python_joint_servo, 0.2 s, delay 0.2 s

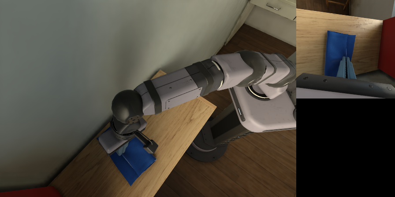R joints -17 51 40 6 73 70, 657 210 1098, 24 18 -95, 77 56 30, 3. Torso joints 855. Camera 557 293 1664, -2 -43 -90, -100 9 -2
arm.servo_j([-0.295, 0.889, 0.702, 0.106, 1.267, 1.218])
arm.gripper.move(0.003)
torso.move(0.855)

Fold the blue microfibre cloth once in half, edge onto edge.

arm.servo_j([-0.300, 0.905, 0.769, 0.152, 1.066, 1.193])
arm.gripper.move(0.005)
